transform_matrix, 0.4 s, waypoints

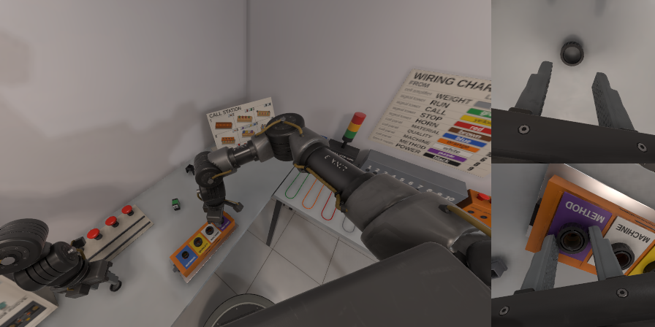R 458 -15 825, 1 0 -100, -94 33 0, 34. L 356 369 821, 0 0 -100, -4 -100 0, 44. Base. Camera 128 -23 1457, 67 -21 -71, -29 -96 0
right matrix: -0.333 -0.943 0.005 0.458 -0.943 0.333 0.003 -0.015 -0.005 -0.004 -1.000 0.825; gripper: 0.034
left matrix: 0.999 -0.037 0.003 0.356 -0.037 -0.999 -0.001 0.369 0.003 0.001 -1.000 0.821; gripper: 0.044
base: 0.000 0.000 0.000

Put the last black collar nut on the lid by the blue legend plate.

right matrix: -0.339 -0.941 0.006 0.457 -0.941 0.339 0.002 -0.015 -0.004 -0.005 -1.000 0.837; gripper: 0.040
left matrix: 0.999 -0.037 0.004 0.356 -0.037 -0.999 -0.001 0.368 0.004 0.001 -1.000 0.812
